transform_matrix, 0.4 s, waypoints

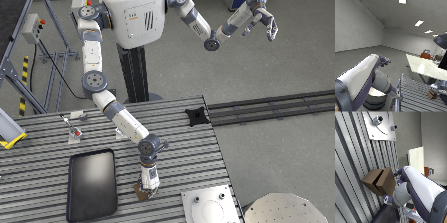R 757 -317 82, -9 -51 -85, 99 6 -14, 40, tips 16 15 122, 15 94 126, 6 45 62, -10 43 55, -22 42 51. L 503 387 450, 41 -78 -47, -89 -23 -39, 96, tips 15 12 123, 21 -106 124, 4 -106 125, -13 -107 122, -28 -104 102. Base. Camera 990 -350 1001, -48 29 -83, 49 87 2
right matrix: -0.126 0.988 -0.087 0.757 0.856 0.064 -0.513 -0.317 -0.502 -0.139 -0.854 0.082; gripper: 0.040; thumb: 0.016 0.015 0.122; index: 0.015 0.094 0.126; middle: 0.006 0.045 0.062; ring: -0.010 0.043 0.055; little: -0.022 0.042 0.051
left matrix: -0.194 -0.891 0.411 0.503 -0.578 -0.234 -0.782 0.387 0.792 -0.389 -0.470 0.450; gripper: 0.096; thumb: 0.015 0.012 0.123; index: 0.021 -0.106 0.124; middle: 0.004 -0.106 0.125; ring: -0.013 -0.107 0.122; little: -0.028 -0.104 0.102
base: 0.000 0.000 0.000

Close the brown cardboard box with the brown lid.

right matrix: -0.086 0.996 -0.022 0.752 0.831 0.060 -0.554 -0.312 -0.550 -0.066 -0.833 0.072; gripper: 0.025; thumb: 0.016 0.023 0.119; index: 0.016 0.078 0.128; ring: -0.011 0.042 0.056; little: -0.022 0.042 0.050
left matrix: -0.195 -0.891 0.411 0.502 -0.579 -0.234 -0.781 0.387 0.792 -0.390 -0.470 0.450
